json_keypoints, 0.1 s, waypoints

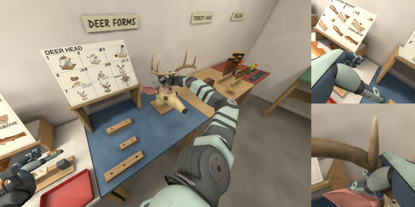R 541 -577 294, 71 58 -40, 65 -76 4, 0, tips 15 18 107, 16 30 60, 5 29 59, -6 15 57. L 503 60 304, 50 -78 -38, -81 -57 9, 81, tips 13 9 104, 18 -85 106, 3 -87 105, -10 -88 102. Base. Head -50 42. Camera 108 -67 680, 48 -57 -67, -77 -64 0
{"right": {"points": [456.4, -647.0, 342.2, 534.9, -569.8, 293.3, 547.8, -585.1, 294.2], "thumb": [15.4, 17.9, 106.8], "index": [16.3, 29.8, 60.5], "middle": [4.9, 29.2, 59.0], "ring": [-6.1, 15.0, 57.3]}, "left": {"points": [442.7, 153.0, 350.2, 461.9, 31.1, 309.0, 543.8, 88.6, 299.6], "thumb": [13.0, 8.6, 103.9], "index": [17.8, -85.1, 105.6], "middle": [3.3, -87.4, 104.9], "ring": [-10.5, -87.9, 102.4]}, "base": [0.0, 0.0, 0.000], "head": [-0.871, 0.734]}

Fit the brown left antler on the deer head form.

{"right": {"points": [456.5, -646.1, 337.6, 535.0, -569.7, 287.4, 547.8, -585.1, 288.1], "thumb": [15.6, 19.2, 106.8], "index": [16.6, 30.5, 57.9], "middle": [4.9, 30.3, 55.6], "ring": [-6.1, 14.7, 56.6]}, "left": {"points": [441.2, 153.0, 350.5, 461.8, 31.3, 309.4, 543.1, 89.8, 300.1], "thumb": [13.0, 8.5, 104.1], "index": [18.0, -86.9, 104.6], "middle": [3.3, -87.4, 104.8], "ring": [-10.8, -88.3, 102.6]}, "base": [0.1, 0.7, 0.001], "head": [-0.869, 0.735]}
